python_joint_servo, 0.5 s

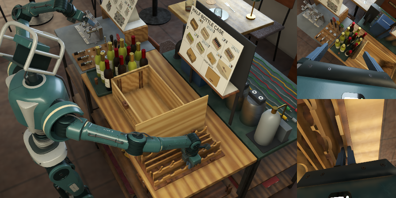R joints 75 50 -102 39 -77 68 -6, 527 -533 46, 0 0 -100, -12 -99 0, 7. L joints 142 57 -97 113 91 -102 -109, 432 285 527, 61 22 -76, 34 -94 0, 110. Torso joints 505. Base. Camera -179 -1156 1483, 41 57 -72, 81 -59 0
right.servo_j([1.318, 0.868, -1.784, 0.675, -1.350, 1.191, -0.098])
right.gripper.move(0.007)
left.servo_j([2.482, 0.987, -1.699, 1.975, 1.594, -1.773, -1.901])
left.gripper.move(0.110)
torso.move(0.505)
base.move(0.000, 0.000, 0.000)

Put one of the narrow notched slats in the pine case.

right.servo_j([1.408, 0.913, -1.846, 0.759, -1.340, 1.222, -0.061])
right.gripper.move(0.000)
left.servo_j([2.483, 0.987, -1.698, 1.973, 1.595, -1.774, -1.903])
